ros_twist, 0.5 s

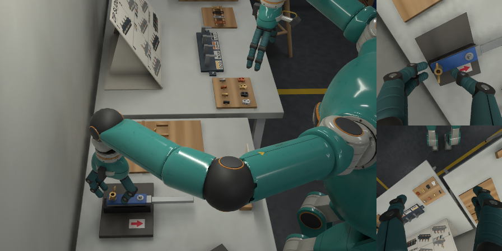R 368 -53 242, 0 0 -100, 0 100 0, 126, tips 0 -75 146, 12 74 147, -12 74 147. L 535 461 74, 4 0 -100, -100 -6 -4, 44, tips 0 31 145, 12 -30 146, -12 -30 147. Camera 79 996 971, 32 -65 -69, -88 -47 3

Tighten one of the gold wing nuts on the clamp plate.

right_twist: {linear: {x: 0.000, y: 0.000, z: 0.000}, angular: {x: 0.00, y: 0.00, z: 0.00}}
right_gripper: {position: 0.126}
right_thumb: {thumb_x: 0.000, thumb_y: 0.000, thumb_z: 0.000}
right_index: {index_x: 0.000, index_y: 0.000, index_z: 0.000}
right_middle: {middle_x: 0.000, middle_y: 0.000, middle_z: 0.000}
left_twist: {linear: {x: 0.005, y: -0.001, z: 0.000}, angular: {x: -0.02, y: 0.08, z: 0.63}}
left_gripper: {position: 0.045}
left_thumb: {thumb_x: 0.000, thumb_y: 0.000, thumb_z: 0.000}
left_index: {index_x: 0.000, index_y: 0.000, index_z: 0.000}
left_middle: {middle_x: 0.000, middle_y: 0.000, middle_z: 0.000}
